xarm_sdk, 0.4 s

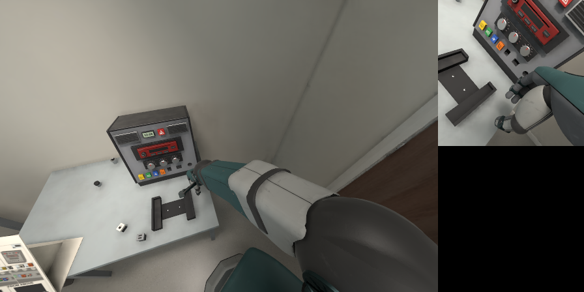R 147 500 184, -11 -13 -98, 31 94 -16, 38, tips 15 20 125, 21 73 126, 4 74 125. Base. Head 42 48. Camera -1 226 790, 50 45 -74, 67 -74 0
arm.set_servo_cartesian([146.9, 500.3, 184.4, -170.6, -3.6, 161.1])
arm.set_gripper_position(338)
arm.move_thumb(15.4, 20.4, 124.5)
arm.move_index(20.9, 73.4, 125.5)
arm.move_middle(4.3, 73.8, 125.4)
base.move(0.0, 0.0, 0.0)
head.move(42.3, 48.0)

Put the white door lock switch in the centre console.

arm.set_servo_cartesian([146.5, 500.5, 184.4, -170.6, -3.4, 161.0])
arm.set_gripper_position(340)
arm.move_thumb(15.4, 20.1, 124.6)
arm.move_index(20.8, 73.3, 126.0)
arm.move_middle(3.5, 74.1, 124.8)
base.move(63.8, 6.1, 11.3)
